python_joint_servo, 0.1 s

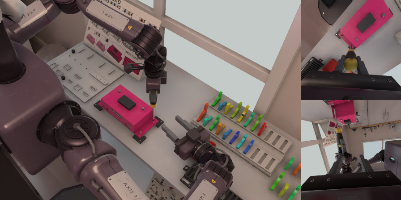R joints 86 100 -116 110 -9 70 54, 374 -269 237, 14 99 -6, -99 14 4, 50. L joints 111 -10 -109 77 -72 25 129, 450 -116 195, 0 0 -100, 75 66 0, 31. Torso joints 820. Base. Camera -76 -599 1038, 46 44 -77, 69 -73 0
right.servo_j([1.497, 1.742, -2.017, 1.924, -0.165, 1.219, 0.937])
right.gripper.move(0.050)
left.servo_j([1.946, -0.169, -1.903, 1.345, -1.256, 0.445, 2.245])
left.gripper.move(0.031)
torso.move(0.820)
base.move(0.000, 0.000, 0.000)

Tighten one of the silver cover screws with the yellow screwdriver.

left.servo_j([1.974, -0.181, -1.952, 1.359, -1.197, 0.481, 2.075])
left.gripper.move(0.000)
